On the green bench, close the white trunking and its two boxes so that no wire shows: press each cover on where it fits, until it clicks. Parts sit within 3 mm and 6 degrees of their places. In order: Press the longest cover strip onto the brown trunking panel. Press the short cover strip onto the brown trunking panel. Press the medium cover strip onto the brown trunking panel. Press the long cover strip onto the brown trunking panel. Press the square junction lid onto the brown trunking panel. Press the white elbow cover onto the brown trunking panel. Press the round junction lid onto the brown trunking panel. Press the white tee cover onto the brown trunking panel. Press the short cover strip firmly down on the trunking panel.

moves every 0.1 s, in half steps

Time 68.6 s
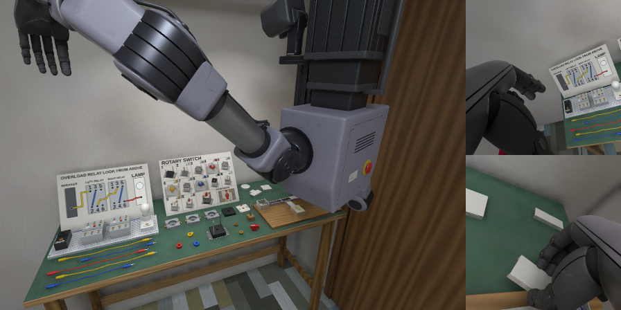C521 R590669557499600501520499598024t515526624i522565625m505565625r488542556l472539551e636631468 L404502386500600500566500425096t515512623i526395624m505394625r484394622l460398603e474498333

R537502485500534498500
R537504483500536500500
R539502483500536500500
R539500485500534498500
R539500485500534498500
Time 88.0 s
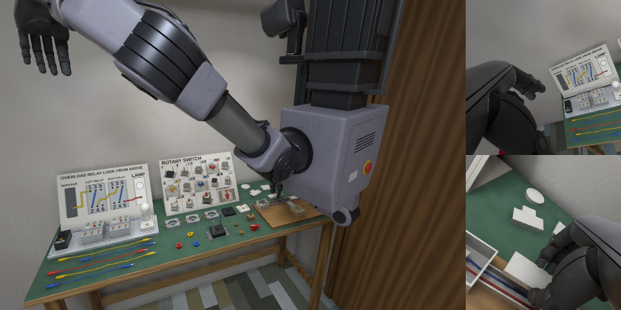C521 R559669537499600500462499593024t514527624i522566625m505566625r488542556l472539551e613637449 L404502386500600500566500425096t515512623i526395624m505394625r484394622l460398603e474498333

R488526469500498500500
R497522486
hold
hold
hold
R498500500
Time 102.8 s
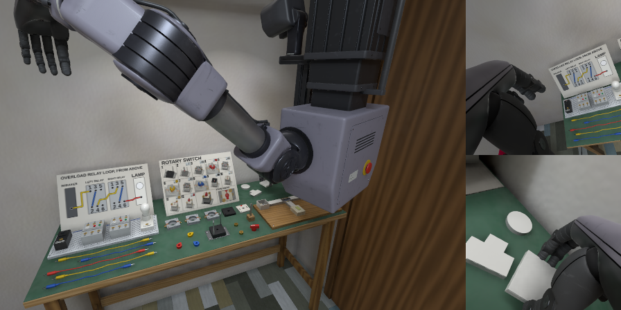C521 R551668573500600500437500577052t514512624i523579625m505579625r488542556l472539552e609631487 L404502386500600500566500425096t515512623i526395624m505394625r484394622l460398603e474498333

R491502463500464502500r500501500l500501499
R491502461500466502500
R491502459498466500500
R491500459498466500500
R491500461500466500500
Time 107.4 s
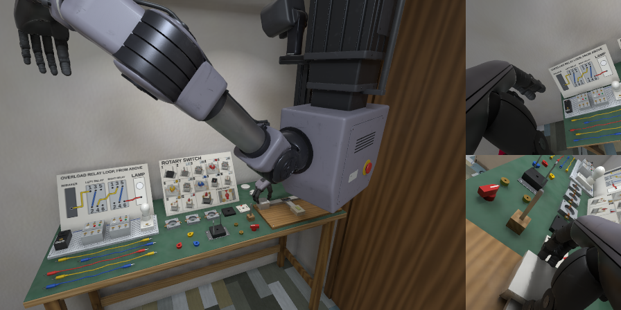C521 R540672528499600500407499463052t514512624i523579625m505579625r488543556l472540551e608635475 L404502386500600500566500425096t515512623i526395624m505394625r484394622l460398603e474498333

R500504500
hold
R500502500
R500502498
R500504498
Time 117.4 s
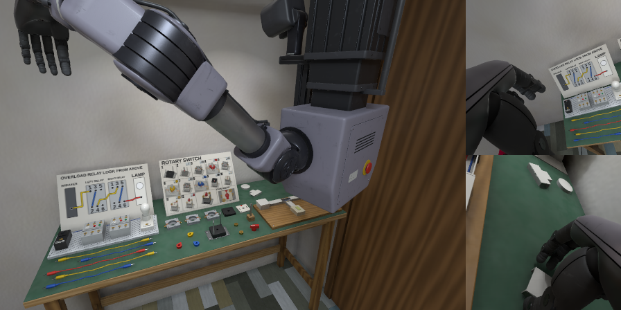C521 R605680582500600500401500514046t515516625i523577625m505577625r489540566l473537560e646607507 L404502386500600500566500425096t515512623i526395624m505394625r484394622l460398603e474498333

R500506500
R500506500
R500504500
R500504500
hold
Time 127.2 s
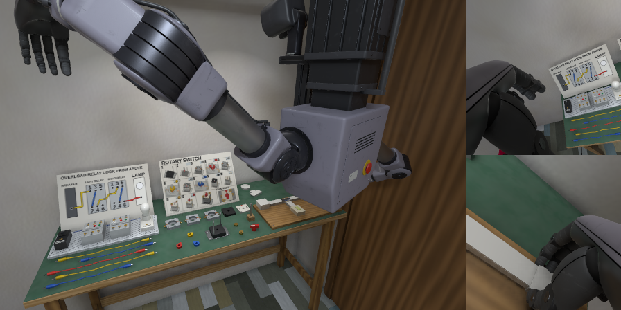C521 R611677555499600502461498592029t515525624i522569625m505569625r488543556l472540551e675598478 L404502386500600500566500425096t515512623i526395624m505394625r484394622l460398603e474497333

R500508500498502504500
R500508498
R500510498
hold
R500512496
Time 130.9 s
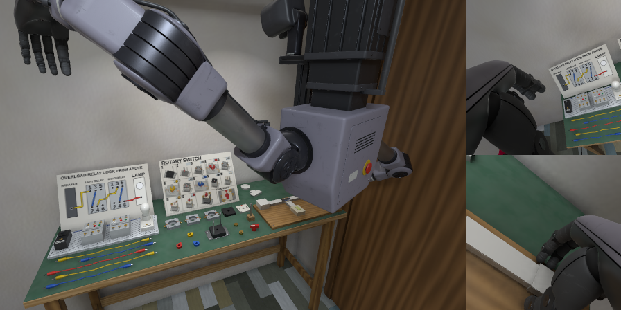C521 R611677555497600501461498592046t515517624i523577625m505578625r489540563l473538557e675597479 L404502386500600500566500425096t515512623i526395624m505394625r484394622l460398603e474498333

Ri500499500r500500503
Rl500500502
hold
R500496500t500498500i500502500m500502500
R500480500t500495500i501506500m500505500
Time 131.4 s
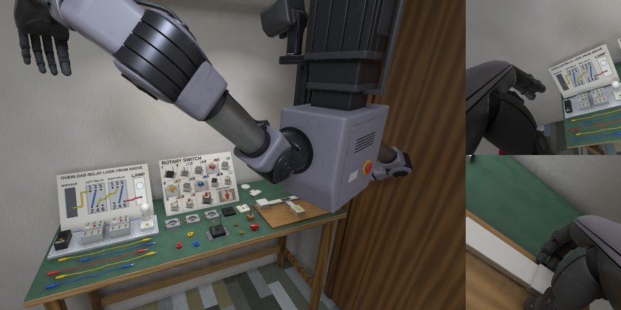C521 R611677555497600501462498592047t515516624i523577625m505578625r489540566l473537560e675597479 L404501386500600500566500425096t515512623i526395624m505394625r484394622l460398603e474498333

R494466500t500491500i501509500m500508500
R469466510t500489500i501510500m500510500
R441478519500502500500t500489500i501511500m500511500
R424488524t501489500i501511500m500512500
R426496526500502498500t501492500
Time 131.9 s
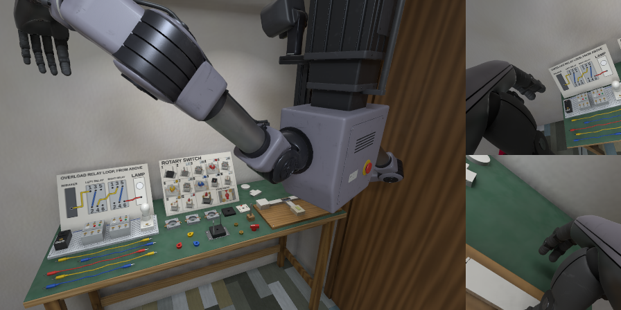C521 R598670559497600501462498593078t515501624i525594626m505594625r489540566l473537560e670604480 L404502386500600500566500425096t515512623i526395624m505394625r484394622l460398603e474498333

R424498526500502498500
R418498524500502498500t500498500
R422500528500502498500
R424500528500502500500
R426500528500504500500
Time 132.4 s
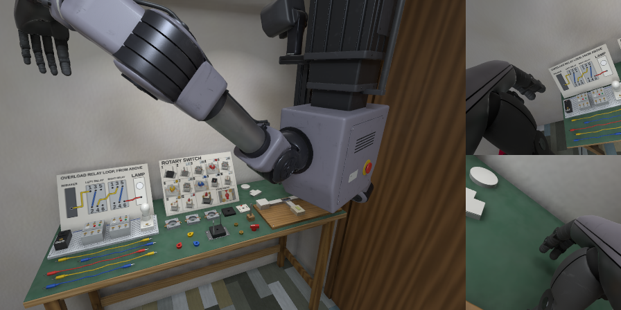C521 R578670566498600500464499593084t515497624i525596626m505596625r489540566l473537560e640627478 L404502386500600500566500425096t515512623i526395624m505394625r484394622l460398603e474497333

R424502526
R420502524500502498500
R420500524502502498500
R419498522502504500500
R425498522
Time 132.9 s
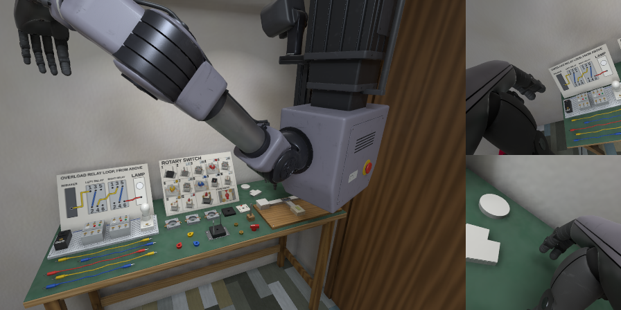C521 R556670572498600500467499594084t515497624i525596626m505596625r489540566l473537560e611634481 L404502386500600500566500425096t515512623i526395624m505394625r484394622l460398603e474497333

R426500524500502498500
R426500528500502498500
R422498528
R422496530500504500500
R422496532
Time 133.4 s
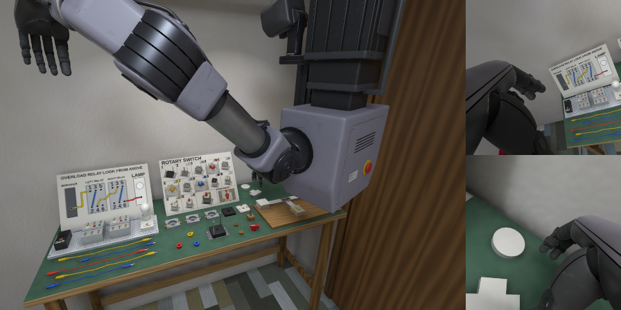C521 R536670580499600500469500595084t515497624i525596626m505596625r489540566l473537560e588629487 L404502386500600500566500425096t515512623i526395624m505394625r484394622l460398603e474497333

R426502530502502500500
R430512527502502500500
R438522523
R463532513500502500500
R488538501
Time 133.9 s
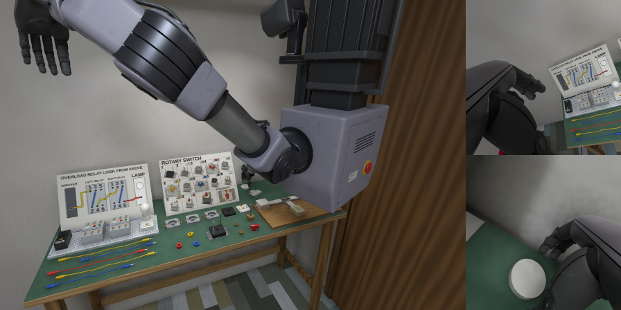C521 R521675586500600499471501596084t515497624i525596626m505596625r489540566l473537560e572620494 L404502386500600500566500425096t515512623i526395624m505394625r484394622l460398603e474497333

R502528498
hold
hold
hold
hold
R498504502
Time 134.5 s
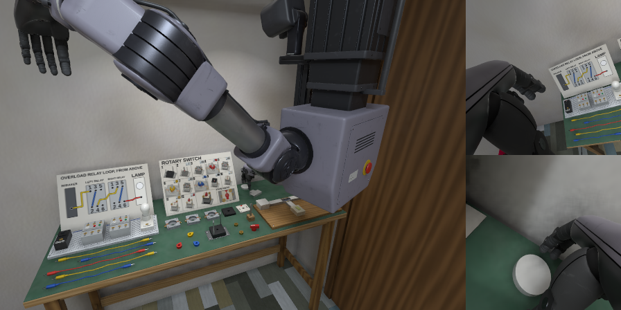C521 R521678586500600500471500596084t515497624i525596626m505596625r489540566l473537560e572620494 L404502386500600500566500425096t515512623i526395624m505394625r484394622l460398603e474498333

R494506504
R494508504
R496508500
R498508500
R500508498
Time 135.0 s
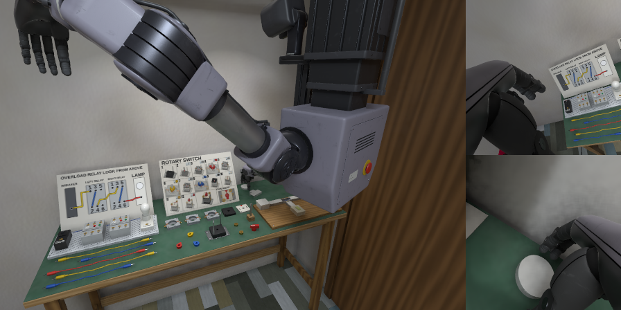C521 R520680586500600500471500596084t515497624i525596626m505596625r489540566l473537560e571619495 L404502386500600500566500425096t515512623i526395624m505394625r484394622l460398603e474498333

R502508500
R502510500
R500508500
R500506500
R498504500
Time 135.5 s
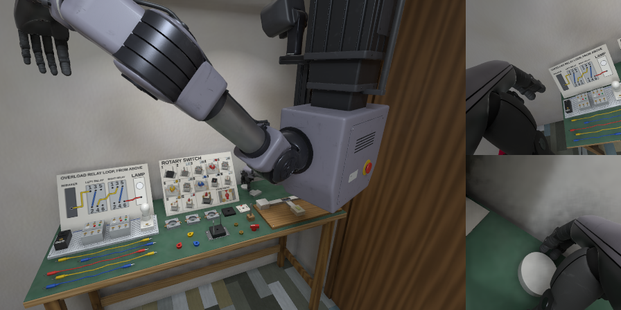C521 R520682586500600500471500596084t515497624i525596626m505596625r489540566l473537560e571619495 L404502386500600500566500425096t515512623i526395624m505394625r484394622l460398603e474498333

R498502500
R498502500
R500504498
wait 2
Rt500501500m500499500
Rt500504500i500497500m500496500
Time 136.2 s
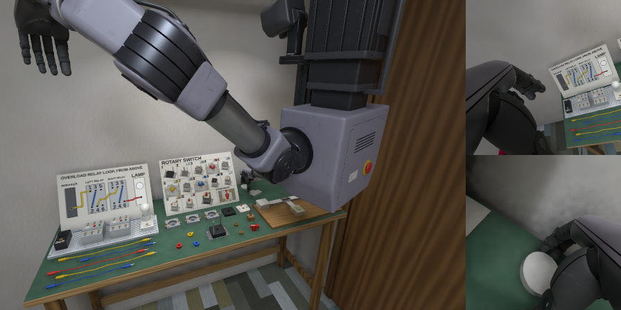C521 R520682586500600500471500596084t515497624i525596626m505596625r489540566l473537560e570618496 L404502386500600500566500425096t515512623i526395624m505394625r484394622l460398603e474498333

R500502502t500505500i500496500m500495500
Rt500505500i500496500m500495500
Rt500505500i500496500m500495500
Rt500505500i500495500m500495500
Rt500505500m500495500
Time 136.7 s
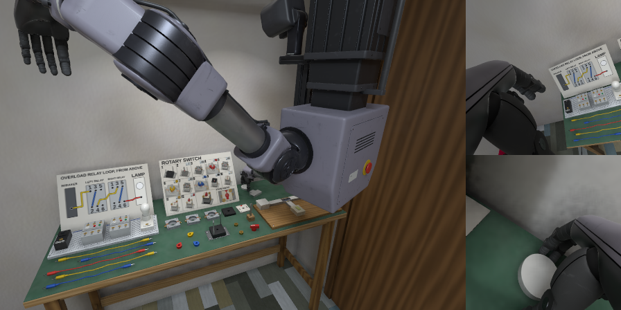C521 R520683586500600500471500596070t515505624i524590625m505589625r489540566l473537560e570618496 L404502386500600500566500425096t515512623i526395624m505394625r484394622l460398603e474498333

Rt500505500i500495500m500495500
Rt500505500i500495500m500495500
Rt500505500i500495500m500495500
Rt500504500i500495500m500495500
Rt500504500i500495500m500495500
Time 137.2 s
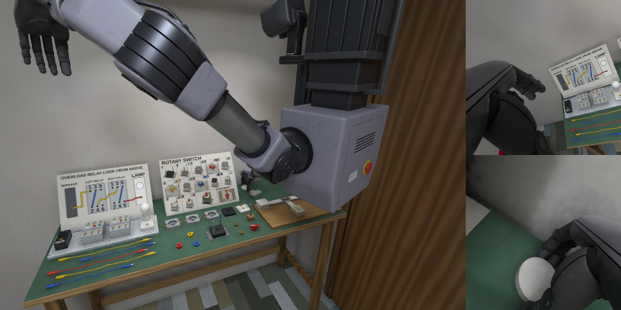C521 R520683586500600500471500596056t515511624i524583625m505582625r489540566l473537560e570618496 L404502386500600500566500425096t515512623i526395624m505394625r484394622l460398603e474498333

Rt500499500i500495500m500495500
Rt500507500i500498500m500498500
Rt501519497i500493499m500494498r500500497l500500498
Rt502531494i499489498m500489497
Rt502530494i499487498m500488497r500500497l500500497
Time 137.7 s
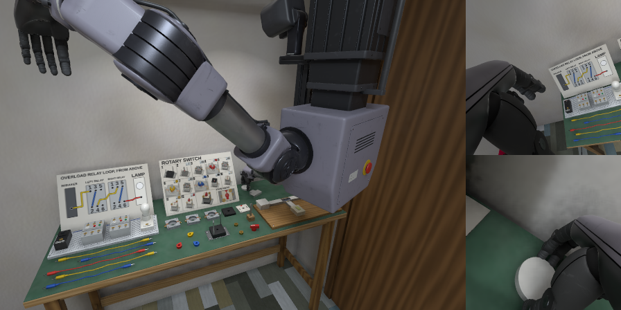C521 R520683586500600500471500596052t515514624i524581625m505581625r489540564l473537558e570618496 L404502386500600500566500425096t515512623i526395624m505394625r484394622l460398603e474498333

Rt502529494i499484498m500484497r500500497
Ri499484498r500500497l500500498
Rl500500498
Rt503530494r500501497l500500498
hold
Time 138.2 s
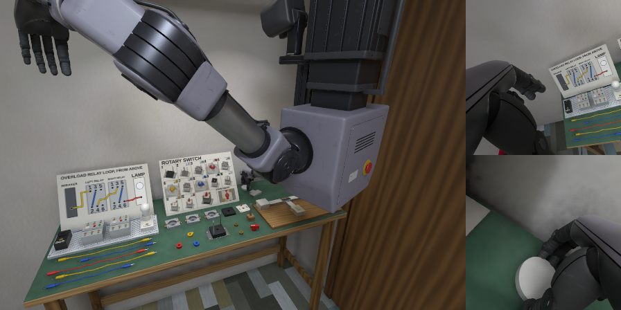C521 R520683586500600500471500596052t515514624i524580625m505580625r489540560l473537555e570618496 L404502386500600500566500425096t515512623i526395624m505394625r484394622l460398603e474498333

Rt503530493r500501497l500501498
hold
hold
Rr500501499l500501498
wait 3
Rr500501499l500501499
hold
hold
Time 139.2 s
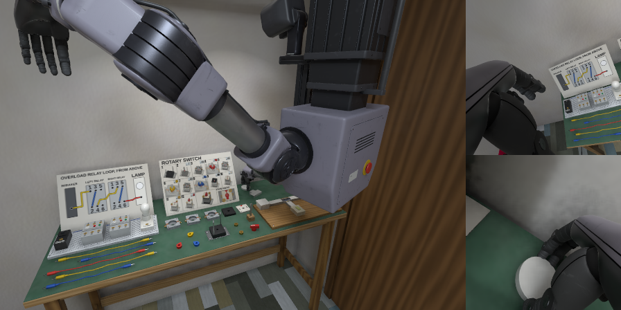C521 R520683586500600500471500596051t515514624i524580625m505580625r488543556l472540551e570618496 L404502386500600500566500425096t515512623i526395624m505394625r484394622l460398603e474498333

R502482500
R502460498
R510440493
R523432486
R548452476
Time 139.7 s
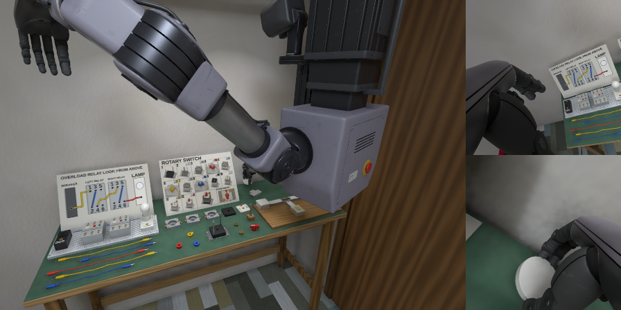C521 R524670584499600500471499596051t515514624i524580625m505580625r488543555l472540551e574622493 L404502386500600500566500425096t515512623i526395624m505394625r484394622l460398603e474498333

R570478467500502498500
R581492460500510498500
R579496460498518500500
R579500460498524500500
R581504458498528500500
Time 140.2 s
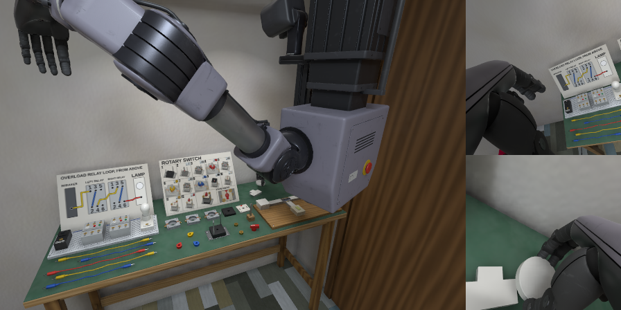C521 R545668573499600500485500599051t515514624i524580625m505580625r488543555l472540551e590632482 L404502386500600500566500425096t515512623i526395624m505394625r484394622l460398603e474498333

R581504456498530498500
R579502458500532498500
R581500458500532500500
R583502456498530500500
R583500454498530498500
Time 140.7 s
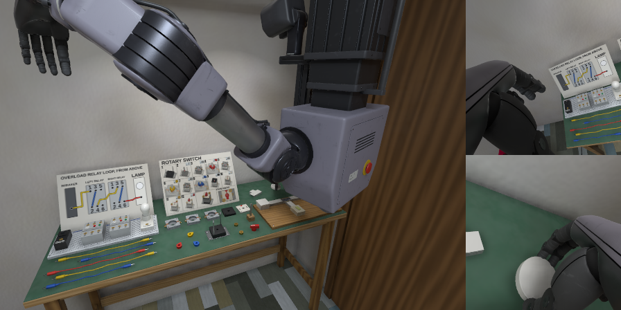C521 R566668561499600500513500599051t515514624i524580625m505580625r488543555l472540551e606636471 L404502386500600500566500425096t515512623i526395624m505394625r484394622l460398603e474498333

R579500452498532498500
R577502454498532498500
R577502456500530500500
R579500458500530500500
R579500460498530498500
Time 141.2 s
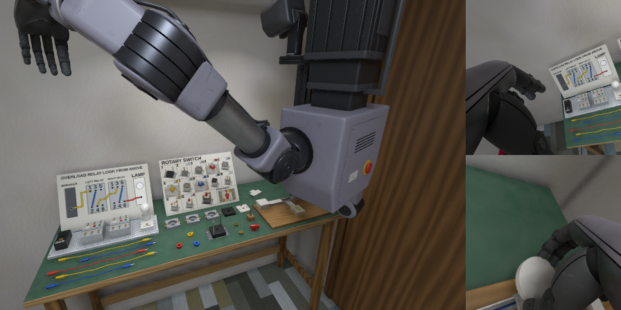C521 R587668549499600500541501591051t515514624i524580625m505580625r488543555l472540551e623636462 L404502386500600500566500425096t515512623i526395624m505394625r484394622l460398603e474498333

R581498462498530498500
R583498460498530500500
R581498460498530500500
R579498458498530498500
R581502456500530498500
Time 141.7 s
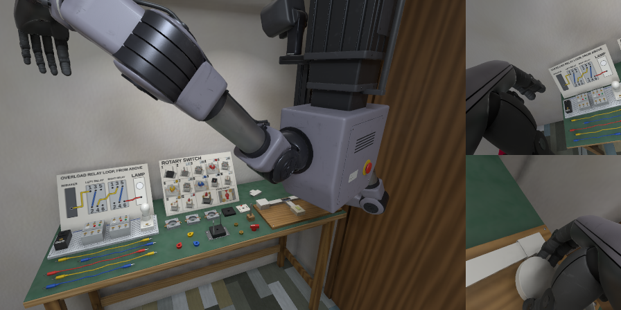C521 R609667538499600499565501576051t515514624i524580625m505580625r488543555l472540551e645628458 L404502386500600500566500425096t515512623i526395624m505394625r484394622l460398603e474498333

R585506455500530498500
R585502457498524500500
R581498462498518500500
R564504469498510500500
R537512481
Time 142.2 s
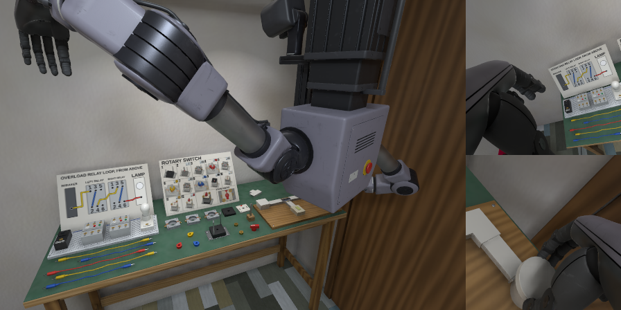C521 R629669528499600499577502564051t515514624i524580625m505580625r488543555l472540551e672607460 L404502386500600500566500425096t515512623i526395624m505394625r484394622l460398603e474497333

R515510491
R506504498
hold
hold
hold
R498502500
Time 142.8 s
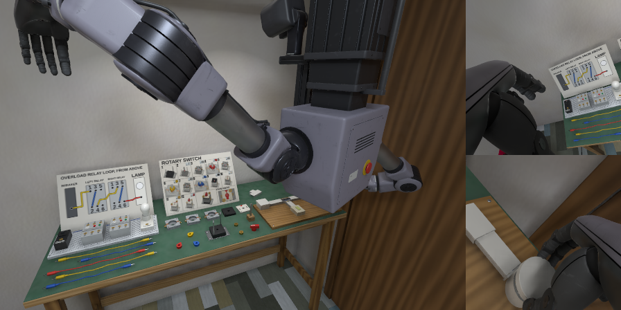C521 R630670527499600498576502564051t515514624i524580625m505580625r488543555l472540551e674604461 L404502386500600500566500425096t515512623i526395624m505394625r484394622l460398603e474498333

R496506500
R496506498
R498504498
hold
R502502500
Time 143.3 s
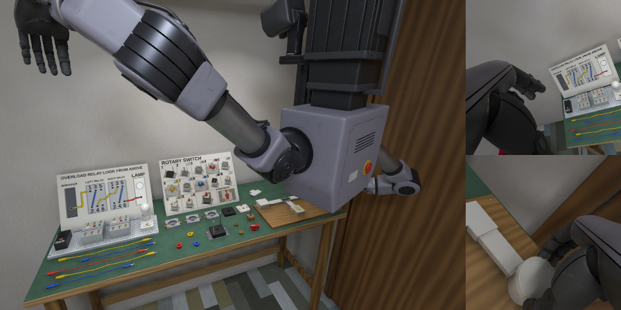C521 R629671527499600498576502564051t515514624i524580625m505580625r488543555l472540551e672607459 L404502386500600500566500425096t515512623i526395624m505394625r484394622l460398603e474498333

hold
hold
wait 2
R498502502
Rt504530493m500485496
R498502500
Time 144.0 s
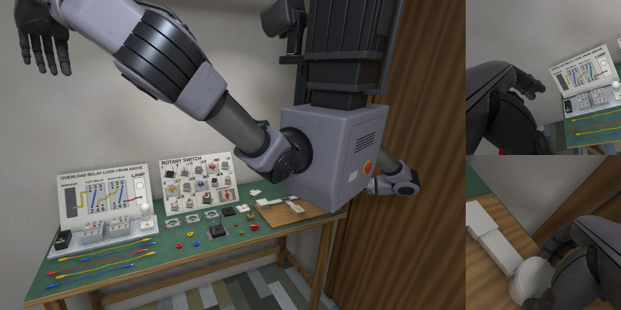C521 R629671527499600498576502564051t516514624i524580625m505580625r488543555l472540551e672607459 L404502386500600500566500425096t515512623i526395624m505394625r484394622l460398603e474498333

R500502500
R498504500
hold
R498504500
R500504500
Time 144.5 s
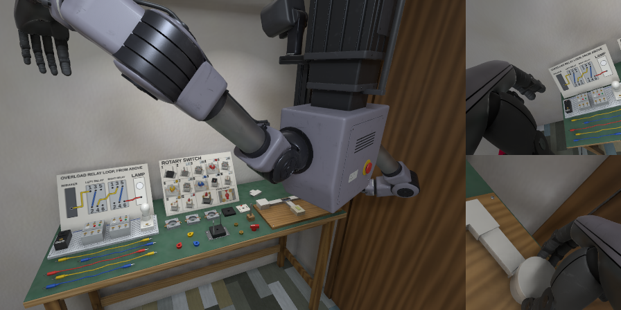C521 R629672527499600498577502564051t517514624i524580625m505580625r488543555l472540551e671608458 L404502386500600500566500425096t515512623i526395624m505394625r484394622l460398603e474497333

R500506500
R500500500
hold
Rt501530493
hold
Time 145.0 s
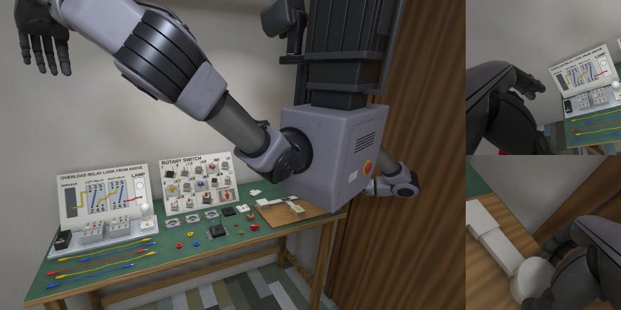C521 R629672527499600498577502564051t516514624i523580625m505579625r488543555l472540551e671608458 L404502386500600500566500425096t515512623i526395624m505394625r484394622l460398603e474498333

hold
hold
hold
R502500500
hold
hold
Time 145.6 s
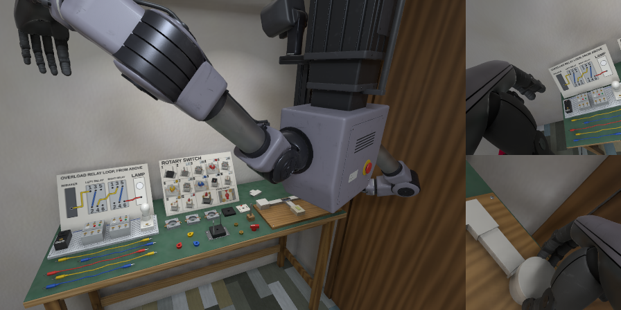C521 R630672527499600498577502564051t516514624i523580625m505580625r488543555l472540551e671608458 L404502386500600500566500425096t515512623i526395624m505394625r484394622l460398603e474498333

R500502500
hold
R500502500
R500504500
R502504500
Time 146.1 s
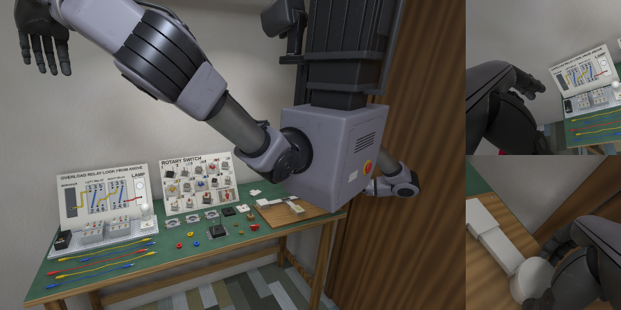C521 R630673527499600498576502564051t516514624i523580625m505580625r488543555l472540551e671608457 L404502386500600500566500425096t515512623i526395624m505394625r484394622l460398603e474498333

R502504500
hold
hold
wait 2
R498502500
R498504500
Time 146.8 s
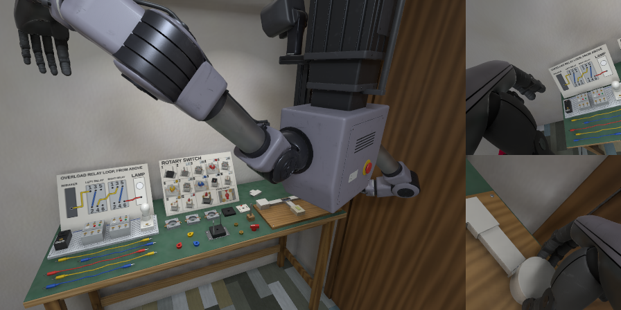C521 R630673527499600498576502564051t516514624i523580625m505580625r488543555l472540551e671609457 L404502386500600500566500425096t515512623i526395624m505394625r484394622l460398603e474498333

R500506500
R500506500
R500508500
R500508500
R500508500
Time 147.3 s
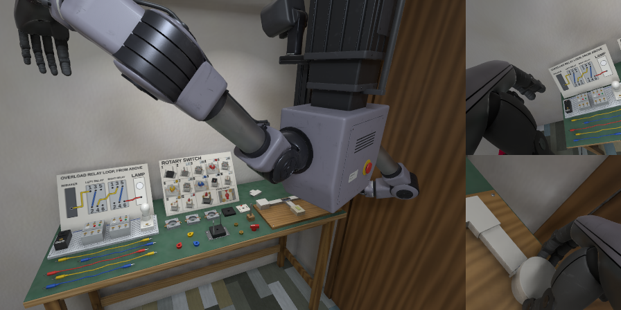C521 R630674528499600499576502564051t515514624i523580625m505579625r488543555l472540551e670610456 L404502386500600500566500425096t515512623i526395624m505394625r484394622l460398603e474497333

hold
R500510498
hold
R500510498498500500500
R500512500
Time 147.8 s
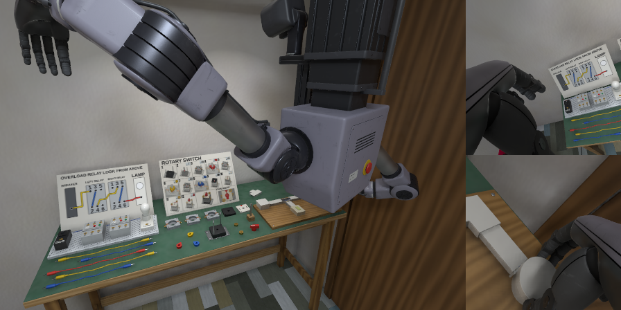C521 R630674528499600499576501564051t515514624i523579625m505579624r488543555l472540551e669610456 L404502386500600500566500425096t515512623i526395624m505394625r484394622l460398603e474498333

hold
R500500498500500500500i499487499m500487498
hold
hold
R500502500
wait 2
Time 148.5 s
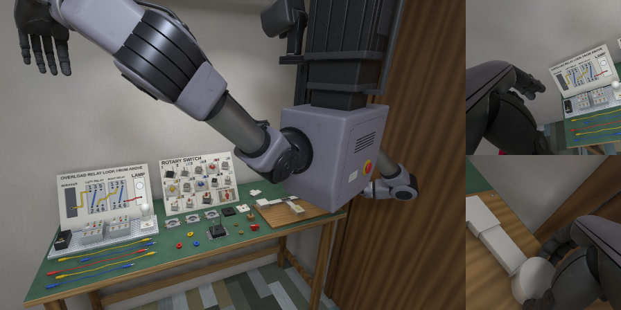C521 R630674528500600499576501564051t515514624i523579626m505579625r488543555l472540551e669610456 L404502386500600500566500425096t515512623i526395624m505394625r484394622l460398603e474498333

R500502500498500502500
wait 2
R500500500
hold
R498498500
hold
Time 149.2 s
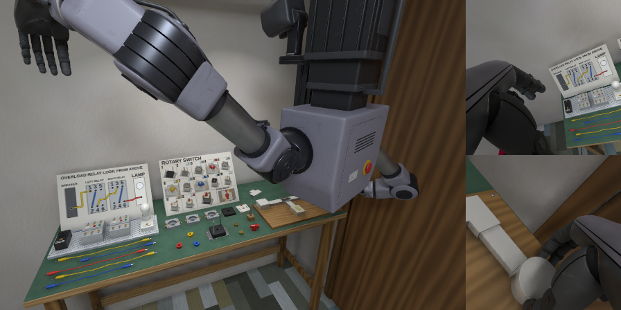C521 R630674527500600499576501565051t515514624i523580626m505580625r488543555l472540551e670610456 L404502386500600500566500425096t515512623i526395624m505394625r484394622l460398603e474498333

hold
R500498502
R500496502
R500500500
hold
hold
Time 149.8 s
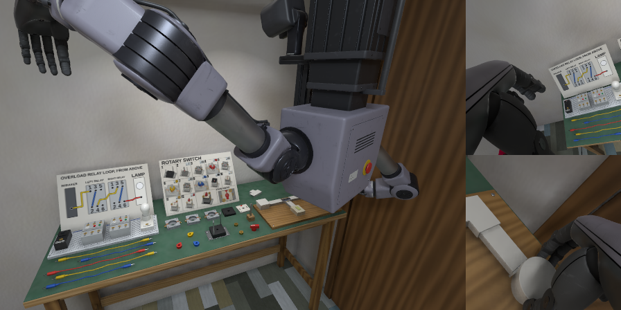C521 R630674527500600499576501565051t515514624i523580626m505580625r488543555l472540551e670610456 L404502386500600500566500425096t515512623i526395624m505394625r484394622l460398603e474497333

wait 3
Rt503527494i499487498m500487497
R498500502t501513499i500494500m500494499
Rt500499500i500501500m500500501
Rm500501500
Ri500501500m500501500
Rt501500500i500501500
R500500500t500499500i500502500m500502500
Rt500494500i501505500m500506500r500499502l500499501
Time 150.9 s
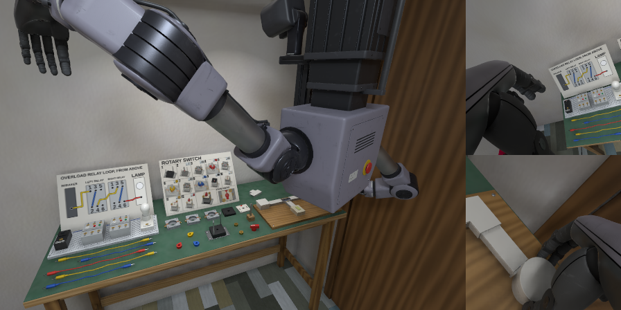C521 R630674528499600498576502564056t515511624i524582626m505582625r488543555l472540551e670610457 L404502386500600500566500425096t515512623i526395624m505394625r484394622l460398603e474498333

Rt500491500i501508500m500510500r500499505l500499504
Rt501494500i501505500m500506500r500499505l501498506
Rt501498500m500502500r500499505l500499506
Rr500499505l500499505
Rt500501500m500499500r500499505
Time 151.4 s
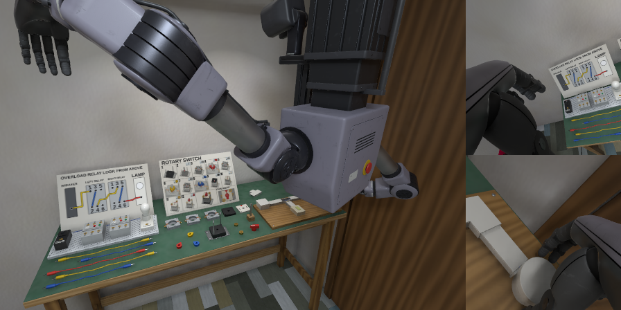C521 R629674528499600498576502564070t515504624i524588626m505589626r489541562l473538558e670610457 L404502386500600500566500425096t515512623i526395624m505394625r484394622l460398603e474498333

Rm500499500r500499504
Rl500500501
hold
R500490498
R500476498
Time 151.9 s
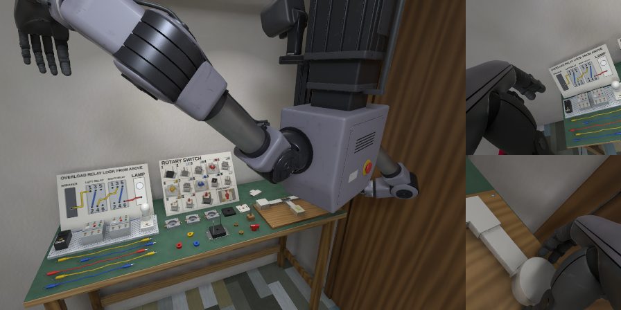C521 R629673527499600498576502564069t515505624i524588626m505589626r489540566l473538559e670609457 L404502386500600500566500425096t515512623i526395624m505394625r484394622l460398603e474498333

R492468505
R479466512
R463472515
R453482518
R461492513
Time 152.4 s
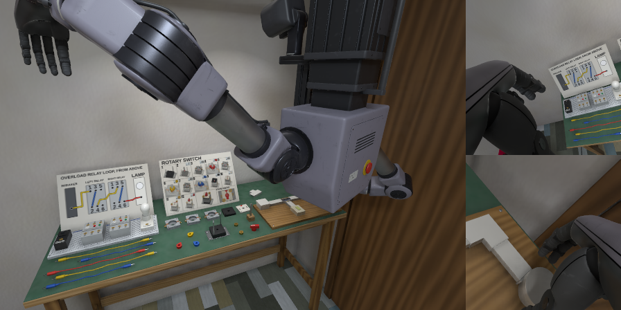C521 R623666530499600498576502564069t515505624i524588626m505589626r489540566l473538559e665614460 L404502386500600500566500425096t515512623i526395624m505394625r484394622l460398603e474498333

R482498505
hold
hold
hold
Ri500501500m500498499
Rt500495500i501506500m500483494
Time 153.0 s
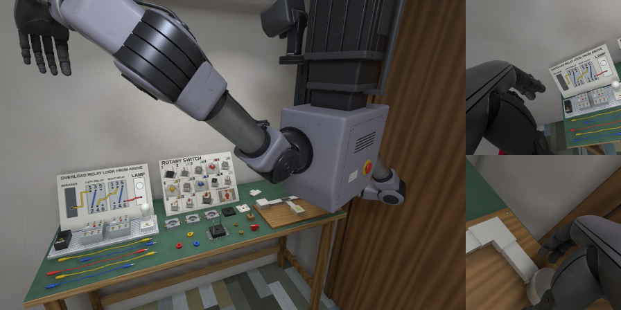C521 R620665531499600498576502564069t515505624i524588626m505588625r489540566l473538559e662617459 L404502386500600500566500425096t515512623i526395624m505394625r484394622l460398603e474498333

Rt500489500i501512500m500465478
Rt500485499i501512500m500462461
Rt500488499i501510499m500473460
hold
Rt500497499
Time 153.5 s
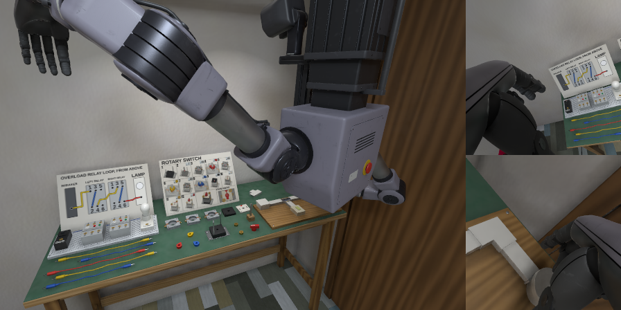C521 R620665531499600498576502564070t515489623i526604625m505545581r489540566l473538559e662617459 L404502386500600500566500425096t515512623i526395624m505394625r484394622l460398603e474498333

Rm500499494
hold
hold
hold
Rm500500499
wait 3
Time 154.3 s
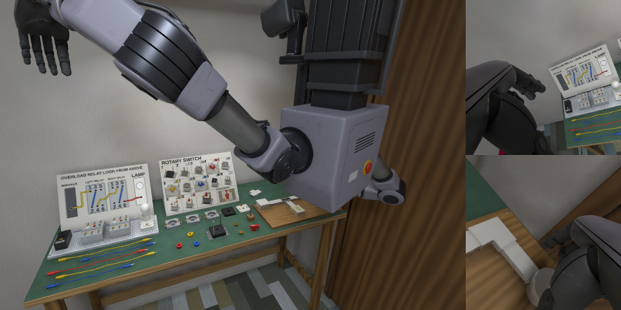C521 R620665531499600498576502564071t515487623i526603625m505544574r489540566l473538559e662617459 L404502386500600500566500425096t515512623i526395624m505394625r484394622l460398603e474498333

R485502509t500509502i500497501
R467502519502500502500t500513502i499493501
R444504524504498504500t500515501i499490500
R434504529506498506500t500512500i499491499
R422504532508498505500t500510500i499491499
